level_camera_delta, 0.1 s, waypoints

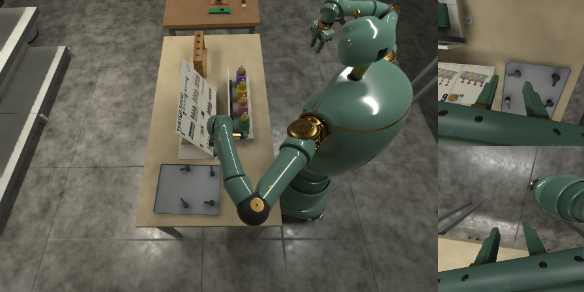R 462 848 982, 0 100 0, 40 0 -91, 40. L -16 882 416, 0 100 0, -14 0 -99, 43. Base. Camera 1071, -3 89 45, 100 3 0

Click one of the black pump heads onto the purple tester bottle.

R500500501500499500500 L487523430500501500500 B501500500
